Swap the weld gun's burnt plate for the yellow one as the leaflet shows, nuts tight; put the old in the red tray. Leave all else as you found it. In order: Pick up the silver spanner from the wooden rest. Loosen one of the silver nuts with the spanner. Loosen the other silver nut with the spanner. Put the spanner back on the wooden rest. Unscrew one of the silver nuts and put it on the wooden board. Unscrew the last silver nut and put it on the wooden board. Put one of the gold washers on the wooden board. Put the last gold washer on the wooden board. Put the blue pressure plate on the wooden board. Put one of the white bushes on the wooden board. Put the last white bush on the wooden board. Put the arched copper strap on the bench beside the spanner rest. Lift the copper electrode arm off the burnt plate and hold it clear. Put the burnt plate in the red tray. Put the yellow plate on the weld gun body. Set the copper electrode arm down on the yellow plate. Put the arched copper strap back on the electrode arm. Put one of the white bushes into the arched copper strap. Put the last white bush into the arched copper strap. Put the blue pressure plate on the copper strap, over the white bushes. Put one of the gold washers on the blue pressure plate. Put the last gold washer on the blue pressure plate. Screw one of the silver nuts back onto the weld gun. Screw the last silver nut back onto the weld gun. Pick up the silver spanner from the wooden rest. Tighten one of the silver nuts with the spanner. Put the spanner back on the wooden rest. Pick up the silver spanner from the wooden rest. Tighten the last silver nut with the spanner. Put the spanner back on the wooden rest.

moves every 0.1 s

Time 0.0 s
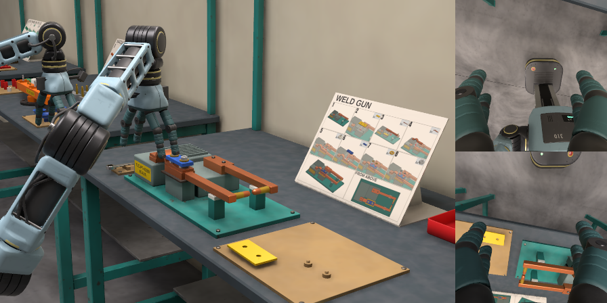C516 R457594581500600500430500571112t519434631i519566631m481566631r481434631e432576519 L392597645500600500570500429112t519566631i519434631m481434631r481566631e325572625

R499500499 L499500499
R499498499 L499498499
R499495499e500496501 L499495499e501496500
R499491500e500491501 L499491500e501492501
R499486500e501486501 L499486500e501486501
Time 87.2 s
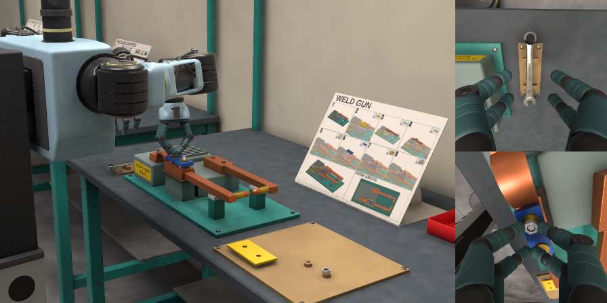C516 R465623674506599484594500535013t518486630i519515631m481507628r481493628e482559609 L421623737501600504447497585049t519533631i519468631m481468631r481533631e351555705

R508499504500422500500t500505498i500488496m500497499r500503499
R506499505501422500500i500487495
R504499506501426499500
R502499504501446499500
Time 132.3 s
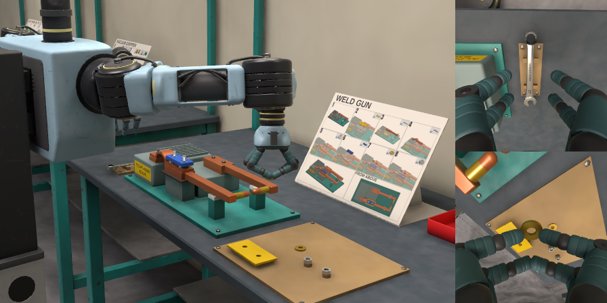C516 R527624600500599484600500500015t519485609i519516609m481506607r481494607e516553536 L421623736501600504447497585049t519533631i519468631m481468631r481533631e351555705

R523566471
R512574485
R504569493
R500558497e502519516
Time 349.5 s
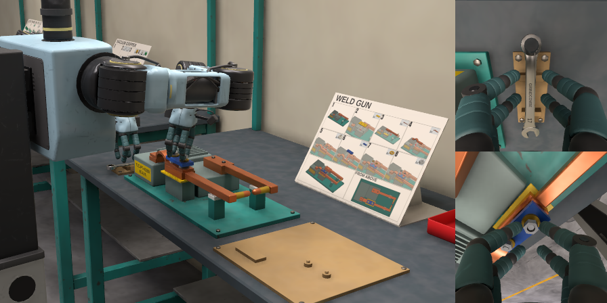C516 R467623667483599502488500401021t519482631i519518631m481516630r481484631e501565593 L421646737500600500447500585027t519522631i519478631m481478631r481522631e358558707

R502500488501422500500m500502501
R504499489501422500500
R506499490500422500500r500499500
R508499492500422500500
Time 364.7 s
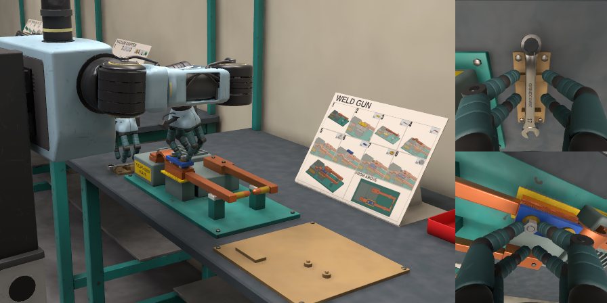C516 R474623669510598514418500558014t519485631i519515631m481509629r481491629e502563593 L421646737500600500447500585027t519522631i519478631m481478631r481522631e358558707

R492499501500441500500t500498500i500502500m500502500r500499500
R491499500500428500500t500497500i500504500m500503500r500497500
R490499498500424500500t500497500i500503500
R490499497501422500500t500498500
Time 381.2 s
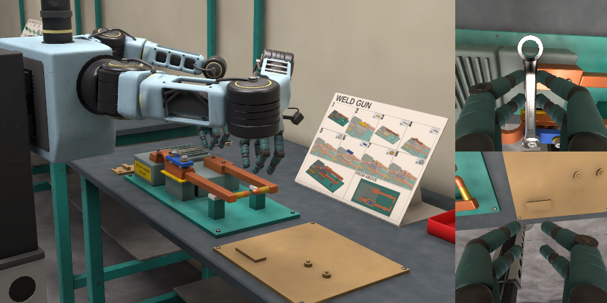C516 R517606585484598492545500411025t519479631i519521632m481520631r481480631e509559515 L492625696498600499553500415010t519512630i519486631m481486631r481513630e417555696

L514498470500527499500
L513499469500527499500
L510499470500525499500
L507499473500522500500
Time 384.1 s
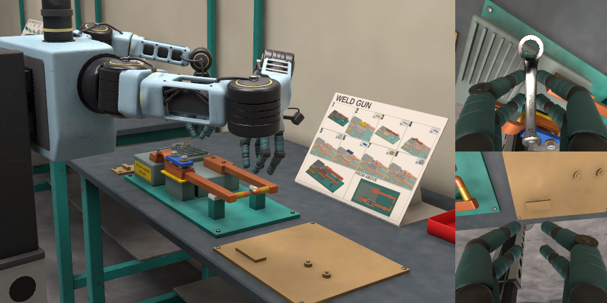C516 R517606585484598492545500411025t519479631i519521632m481520631r481480631e509559515 L480621712500600499590500456010t519513631i519486630m481486631r481513630e405552703

L477510522500488501500t500484493i500528484
L484509515
L491506508500498500500
hold
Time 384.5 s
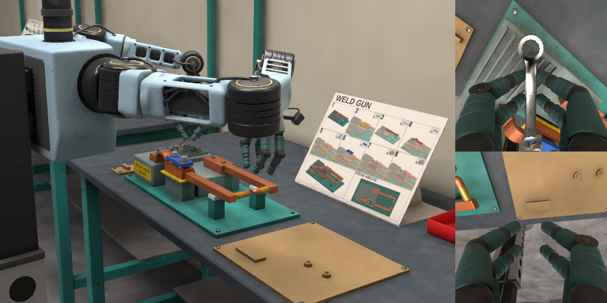C516 R517607585484598492545500411025t519479631i519521632m481520631r481480631e509559515 L474624719499600498594500466010t519513631i519486630m481486631r481513630e401553705

hold
hold
L497499493499499500500
L496499487498497500500
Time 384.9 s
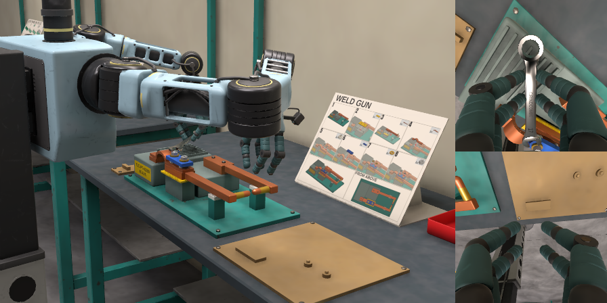C516 R517607585484598492545500411025t519479631i519521632m481520631r481480631e509559515 L474624718499600498594500467010t519513631i519486630m481486631r481513630e400553705

L496499483
L496499482
L497499483
L499499485
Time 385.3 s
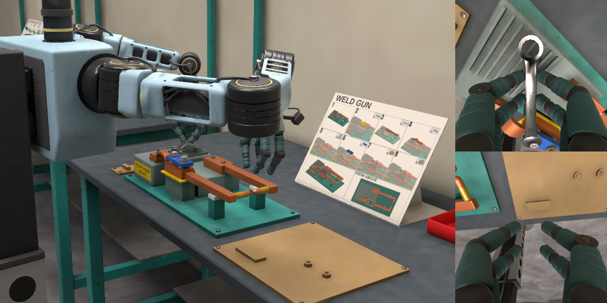C516 R517607585484598492545500411025t519479631i519521632m481520631r481480631e509559515 L473624712499600497595500469010t519513631i519486630m481486631r481513630e399553706

L504499488499502500500
L508499490499504500500
L507499494499504500500
L504499496500503500500
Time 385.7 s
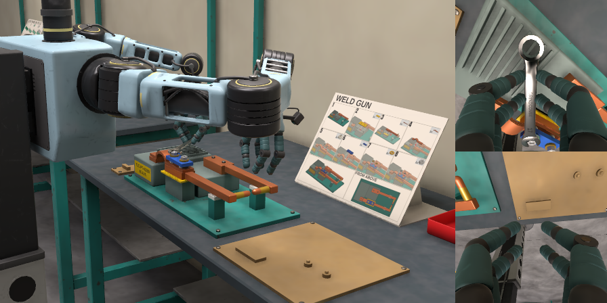C516 R517606585484598492545500411025t519479631i519521632m481520631r481480631e509559515 L475624710499600497594500465010t519513631i519486630m481486631r481513630e400553705

hold
hold
hold
hold
L504499496500502500500
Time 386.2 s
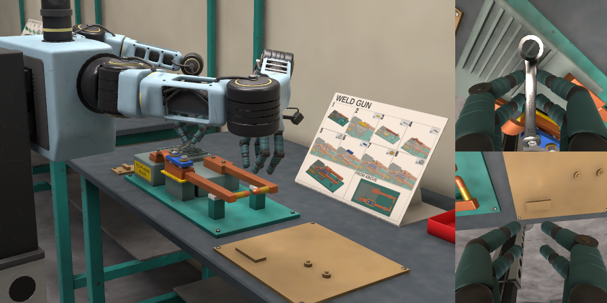C516 R517606585484598492545500411025t519479631i519521632m481520631r481480631e509559515 L475624710499600497594500465010t519513631i519486630m481486631r481513630e401553705

L505499495500503500500
L506499495499503500500
hold
hold
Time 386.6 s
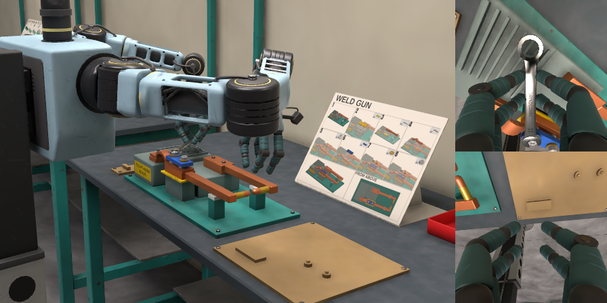C516 R517606585484598492545500411025t519479631i519521632m481520631r481480631e509559515 L476624710499600497593500462010t519512631i519486630m481486631r481513630e402553705

L503498496500501499500
hold
hold
hold
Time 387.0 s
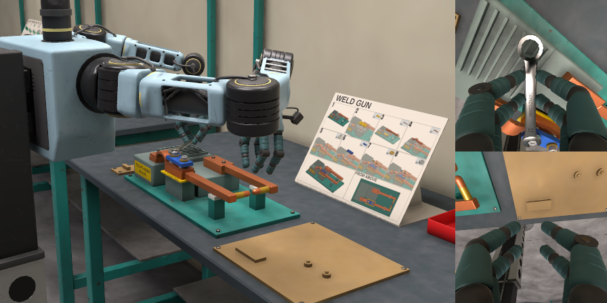C516 R517606585484598492545500411025t519479631i519521632m481520631r481480631e509559515 L476624710499600497592500461010t519512631i519486630m481486631r481513630e402553705

L504499495500501500500
L506499495500503500500
hold
hold
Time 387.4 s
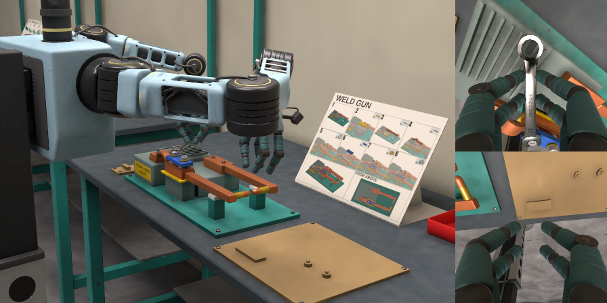C516 R517606585484598492545500411025t519479631i519521632m481520631r481480631e509559515 L477624709499600497591500459010t519512631i519486630m481486631r481513630e403553704

hold
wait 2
L505498495500502499500
L506498494500503499500
hold
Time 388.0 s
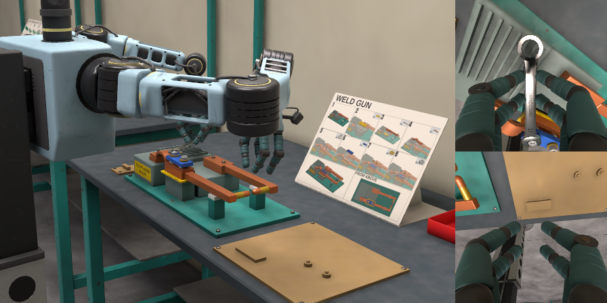C516 R517606585484598492545500411025t519479631i519521632m481520631r481480631e509559515 L477624709499600497591500458010t519512631i519486630m481486631r481513630e403553704

L505499495
hold
hold
hold
L505499495499502500500
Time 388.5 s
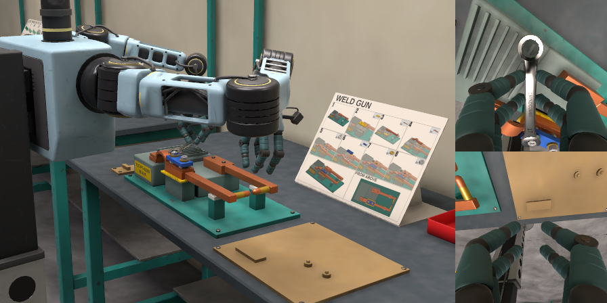C516 R517606585484598492545500411025t519479631i519521632m481520631r481480631e509559515 L478624709499600497590500457010t519512631i519486630m481485631r481513630e404553704

L506499494499503500500
L506499494500503500500
hold
hold
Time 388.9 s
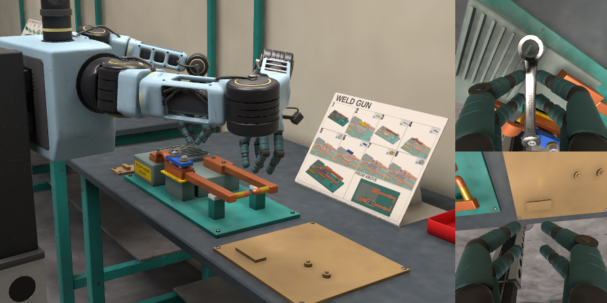C516 R517606585484598492545500411025t519479631i519521632m481520631r481480631e509559515 L479624709499600497589500454010t519512631i519486630m481485631r481512630e405553703

hold
hold
L504498495499501500500
L505498494499502500500
hold
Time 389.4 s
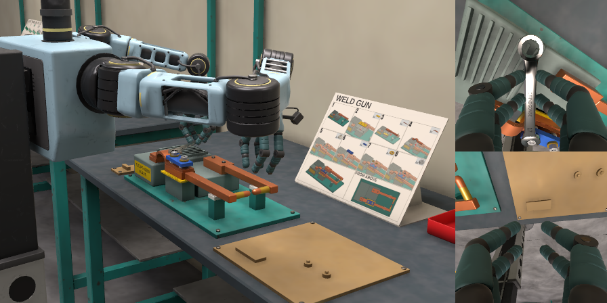C516 R517606585484598492545500411025t519479631i519521632m481520631r481480631e509559515 L479624708498600497588500453010t519512631i519486630m481485631r481512630e405553703

L504499495500502499500i500528485m500530482r500476487
L503499495500501499500
hold
hold
L504499494500502500500
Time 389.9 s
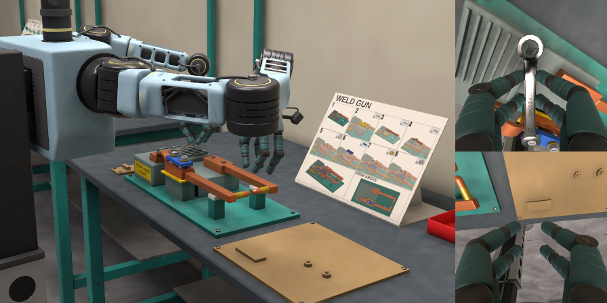C516 R517606585484598492545500411025t519479631i519521632m481520631r481480631e509559515 L479624708499600497588500452011t519512631i519485631m481485631r481512630e405554703

L506499494500503500500
hold
hold
hold
L503499495
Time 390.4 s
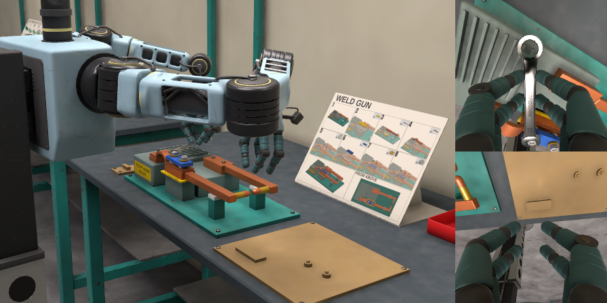C516 R517606585484598492545500411025t519479631i519521632m481520631r481480631e509559515 L480624708498600497587500450011t519512631i519485631m481485631r481512630e406554703

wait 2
L504498494500501499500
L505498494500502499500
L505498494
hold
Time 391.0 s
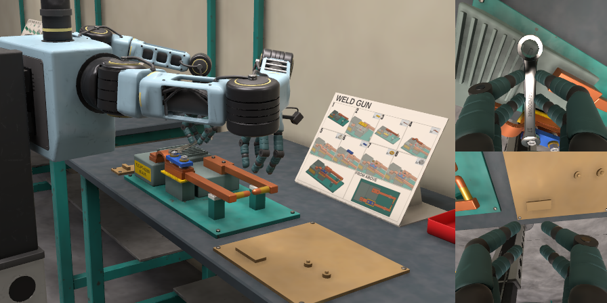C516 R517606585484598492545500411025t519479631i519521632m481520631r481480631e509559515 L481624708499600497586500449011t519512631i519485631m481485631r481512630e407554703

hold
Lt500486494r500477488
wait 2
L504499494500502500500
L505499493
hold
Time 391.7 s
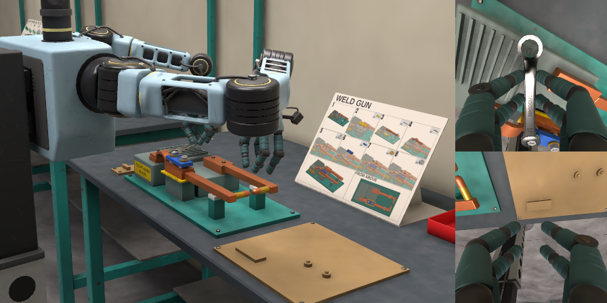C516 R517606586484598492545500411025t519479631i519521632m481520631r481480631e509559515 L481624707498600497585500448011t519512631i519485631m481485631r481512630e407554702

hold
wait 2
L504498494499502499500
L505499493
L505499493500502500500
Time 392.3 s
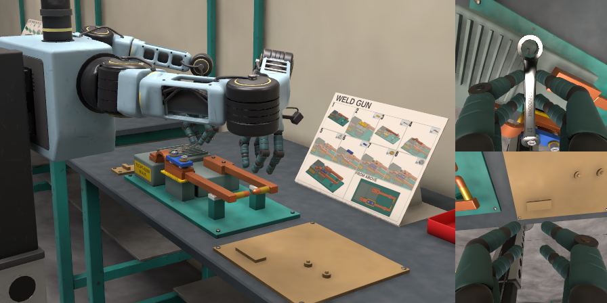C516 R517606586484598492545500411025t519479631i519521632m481520631r481480631e509559515 L482624707499600497584500446011t519512631i519485631m481485631r481512630e407554702

L505499494500502500500
Li500529484m500531481r500478489
hold
hold
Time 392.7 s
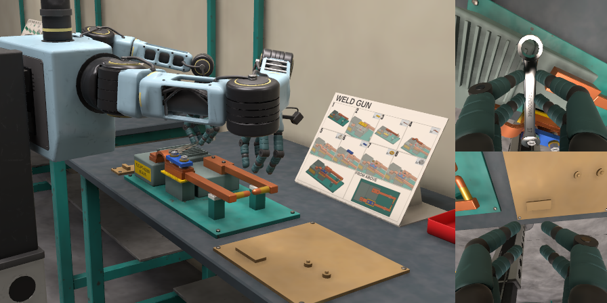C516 R517606585484598492545500411025t519479631i519521632m481520631r481480631e509559515 L482624707498600497584500445011t519512631i519485631m481485631r481512630e408554702

L504498494500501499500
L505498493500502499500
hold
hold
hold
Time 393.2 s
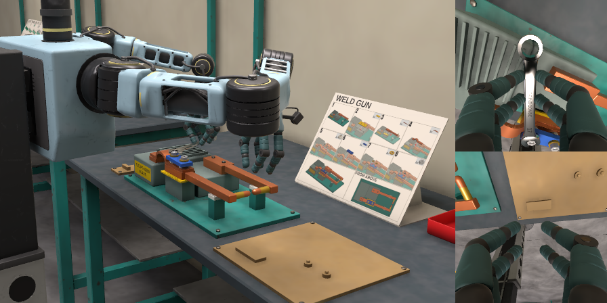C516 R517606586484598492545500411025t519479631i519521632m481520631r481480631e509559515 L483624706499600497583500444011t519512631i519485631m481485631r481512630e408554702

hold
L504499494500501500500
L505499493500502500500
hold
hold
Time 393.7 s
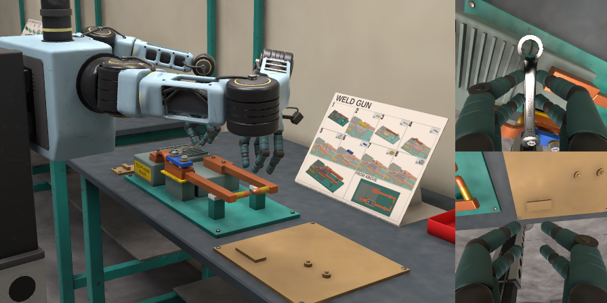C516 R517606586484598492545500411025t519479631i519521632m481520631r481480631e509559515 L483624706498600497582500442011t519512631i519485631m481485631r481512630e409554701

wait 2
L504498494499502500500
L505498493
L505498493500502499500
hold
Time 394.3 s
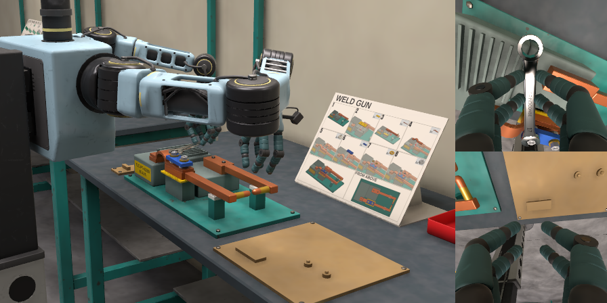C516 R517606586484598492545500411025t519479631i519521632m481520631r481480631e509559515 L484624706498600497581500441011t519512631i519485631m481485631r481512630e410554701

L503499494500501499500
hold
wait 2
L504498493500501500500
L505498493500502500500
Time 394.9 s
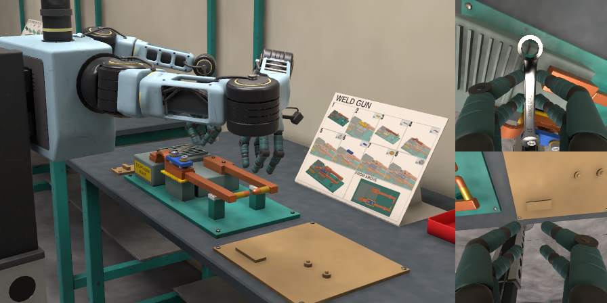C516 R517606586484598492545500411025t519479631i519521632m481520631r481480631e509559515 L484624706498600497580500440011t519512631i519485631m481485631r481512630e410554701

hold
L504499493500502500500
Lm500532481r500479490
hold
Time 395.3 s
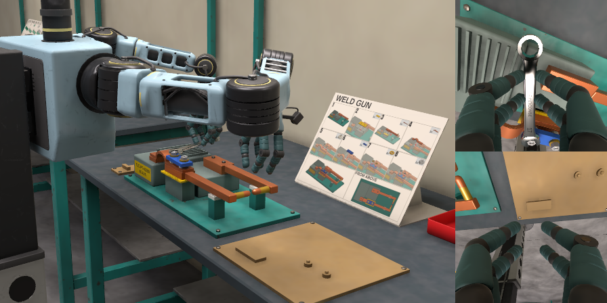C516 R517606586484598492545500411025t519479631i519521632m481520631r481480631e509559515 L484624705498600497579500439011t519512631i519485631m481485631r481512630e410554701

hold
L504498493499501499500
L505498493499502499500
hold
L504499493500502500500
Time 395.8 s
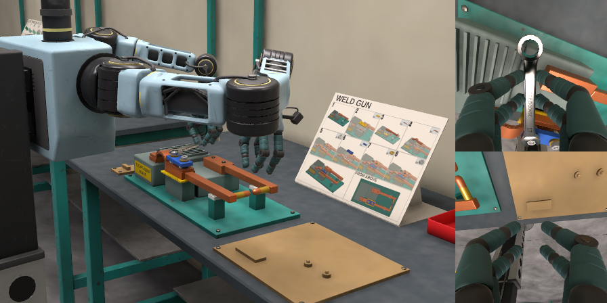C516 R517606586484598492545500411025t519479631i519521632m481520631r481480631e509559515 L485624705498600497578499438011t519512631i519485631m481485631r481512630e411554700

hold
hold
hold
L504498493500501499500
L504498492500502499500
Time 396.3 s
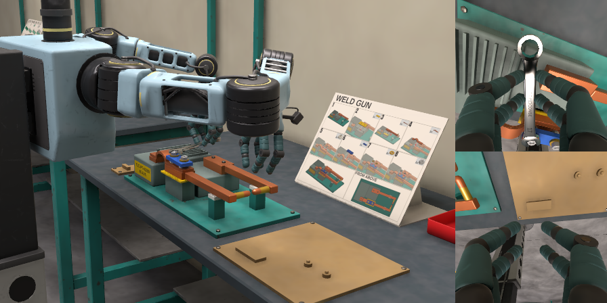C516 R517606586484598492545500411025t519479631i519521632m481520631r481480631e509559515 L485624705498600497577500437011t519512631i519485631m481485631r481512630e411554700

hold
L504499493
hold
hold
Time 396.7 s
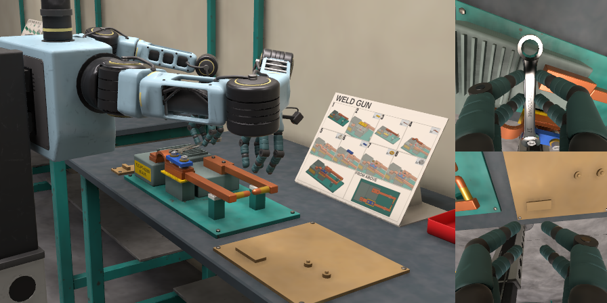C516 R517606586484598492545500411025t519479631i519521632m481520631r481480631e509559515 L485624704498600497577500436011t519512631i519485631m481485631r481512630e411554700

hold
L504498493500502500500
L504498492
L504498492500502500500
L504499493
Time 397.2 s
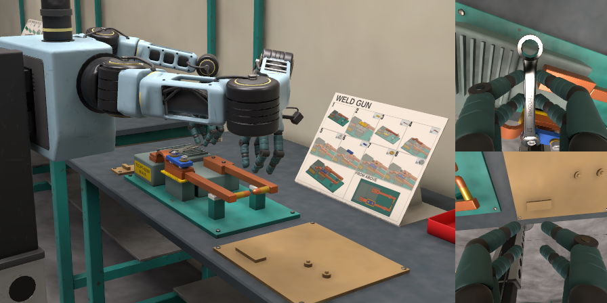C516 R517606586484598492545500411025t519479631i519521632m481520631r481480631e509559515 L486624704498600498575500434011t519512631i519485631m481485631r481512630e412554700

hold
hold
hold
L503499493499502500500
L504499492
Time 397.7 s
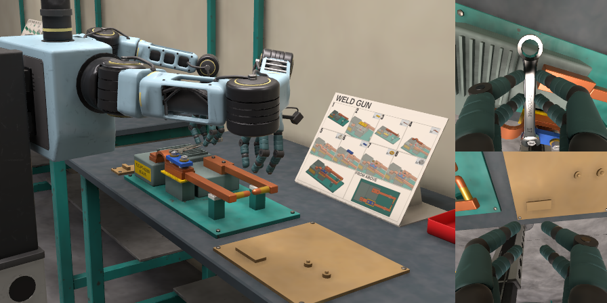C516 R517606586484598492545500411025t519479631i519521632m481520631r481480631e509559515 L486624704498600497575500434011t519512631i519485631m481485631r481512630e412555700

L504498492500502500500
hold
L503498493500501499500
L503499493
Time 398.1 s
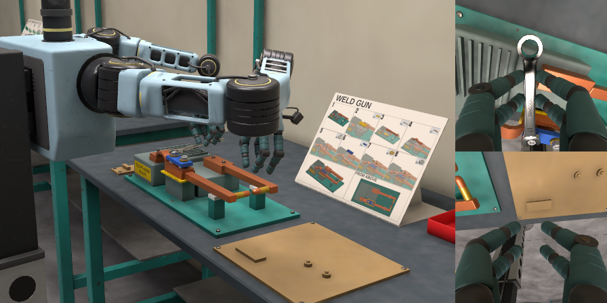C516 R517606586484598492545500411025t519479631i519521632m481520631r481480631e509559515 L486624704498600498574500433011t519512631i519485631m481485631r481512630e412555699

hold
hold
L503499493500501500500
L504499492500502500500
hold
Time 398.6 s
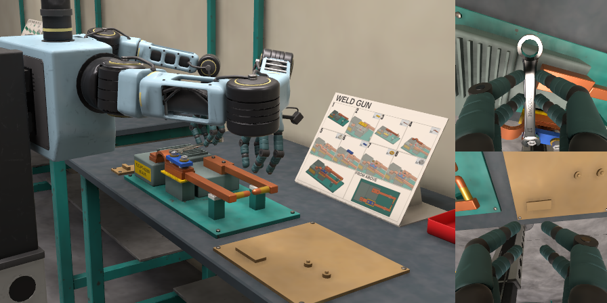C516 R517606586484598492545500411025t519479631i519521632m481520631r481480631e509559515 L487624703498600498573500432011t519512631i519485631m481485631r481512630e412555699

Li500530483m500532480
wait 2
L503498493
L504498492499502499500
hold
L504499492
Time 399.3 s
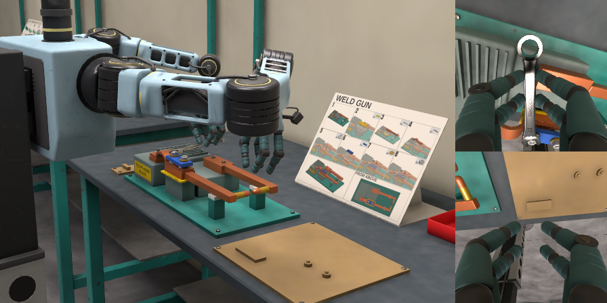C516 R517606586484598492545500411025t519479631i519521632m481520631r481480631e509559515 L487624703498600497572499431011t519512631i519485631m481485631r481512630e413555699

hold
L503499493500500500500
hold
hold
L503499492500501500500
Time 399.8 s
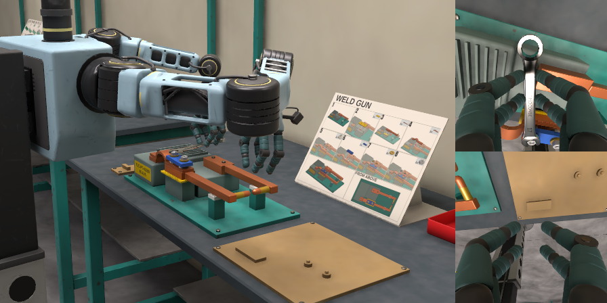C516 R517606586484598492545500411025t519479631i519521632m481520631r481480631e509559515 L487624703498600497572500431011t519512631i519485631m481485631r481512630e413555699

L504499492
hold
L503498492500501499500
L503498493
